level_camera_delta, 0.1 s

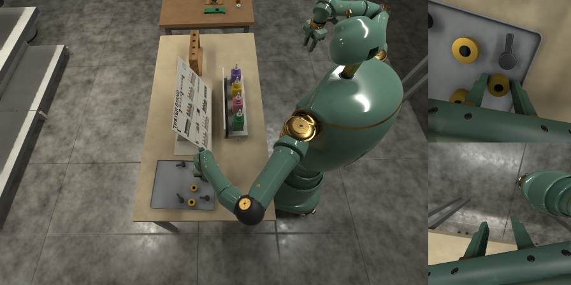R 462 849 982, 0 100 0, 41 0 -91, 40. L -67 1051 347, -1 100 0, 100 1 -1, 42. Base. Camera 1071, -3 89 45, 100 3 0

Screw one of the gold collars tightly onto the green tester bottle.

R500500500 L500499497 B500500500
